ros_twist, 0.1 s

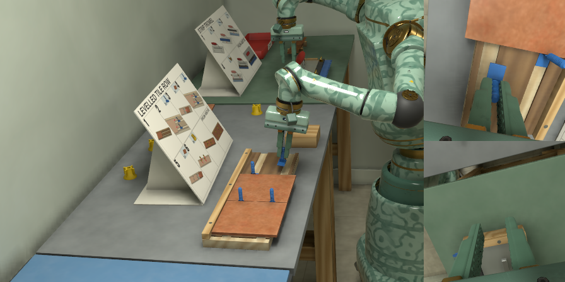R 399 -231 147, 0 0 -100, 97 -26 0, 26. L 487 428 79, 17 -4 -99, 95 -24 17, 8. Base. Camera 601 2054 799, 4 -92 -38, -99 0 -10

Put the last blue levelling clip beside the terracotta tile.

right_twist: {linear: {x: 0.000, y: 0.000, z: 0.000}, angular: {x: 0.00, y: 0.00, z: 0.00}}
right_gripper: {position: 0.026}
left_twist: {linear: {x: -0.004, y: 0.009, z: -0.004}, angular: {x: 0.00, y: 0.00, z: 0.00}}
left_gripper: {position: 0.000}
cmd_vel: {linear: {x: 0.000, y: 0.000}, angular: {z: 0.00}}
